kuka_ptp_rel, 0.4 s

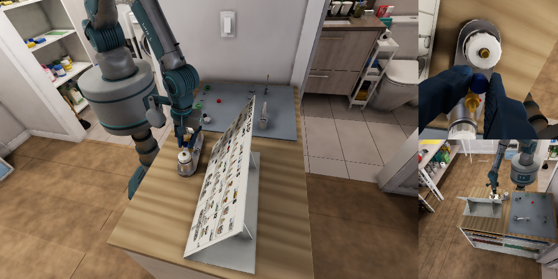R joints 34 43 105 -8 41 -121, 438 -306 111, -16 0 -99, -99 -5 16, 21. Torso joints 305. Base. Camera 694 -761 615, -23 68 -70, 97 24 -8

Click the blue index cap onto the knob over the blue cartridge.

PTP_REL {A1 0.59, A2 0.45, A3 -0.81, A4 -0.08, A5 0.31, A6 -0.55}
GRIP(14.8)
